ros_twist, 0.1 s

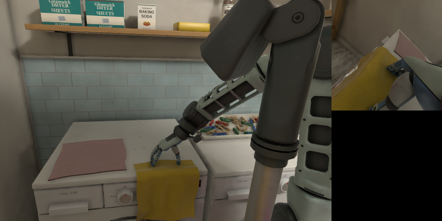R 569 260 862, 0 2 -100, 0 100 2, 81, tips 13 -7 103, 18 89 104, 4 90 105, -11 90 102, -24 88 86. Camera -96 398 1294, 93 -18 -31, -18 -98 3

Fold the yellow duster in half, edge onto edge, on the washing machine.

twist: {linear: {x: 0.000, y: 0.000, z: 0.000}, angular: {x: 0.00, y: 0.00, z: 0.00}}
gripper: {position: 0.081}
thumb: {thumb_x: 0.000, thumb_y: 0.000, thumb_z: 0.000}
index: {index_x: 0.000, index_y: 0.000, index_z: 0.000}
middle: {middle_x: 0.000, middle_y: 0.000, middle_z: 0.000}
ring: {ring_x: 0.000, ring_y: 0.000, ring_z: 0.000}
little: {little_x: 0.000, little_y: 0.000, little_z: 0.000}
